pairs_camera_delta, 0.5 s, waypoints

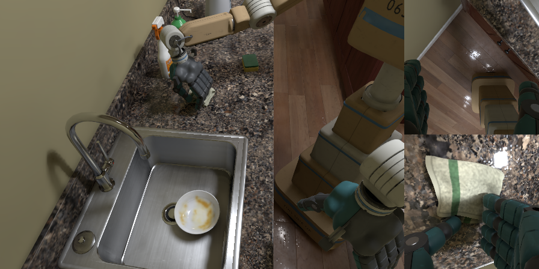R -30 -153 1097, 28 67 69, 89 10 -45, 34, tips 0 -32 180, 43 29 183, 14 29 183, -14 29 183, -43 29 183. L 302 223 583, 8 64 77, -58 -60 56, 156, tips 0 97 180, 43 -93 183, 14 -93 183, -14 -93 183, -43 -93 183. Camera 1650, -8 -64 -77

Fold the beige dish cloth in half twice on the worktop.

R: position x=-4 y=+0 z=+3 rotation rx=+1.0 ry=-1.7 rz=+1.2 grip=+15 thumb thumb_x=+0 thumb_y=-11 thumb_z=+1 index index_x=+0 index_y=+7 index_z=+0 middle middle_x=+0 middle_y=+7 middle_z=+0 ring ring_x=+0 ring_y=+7 ring_z=+0 little little_x=+0 little_y=+7 little_z=+0 | L: position x=+0 y=+0 z=+0
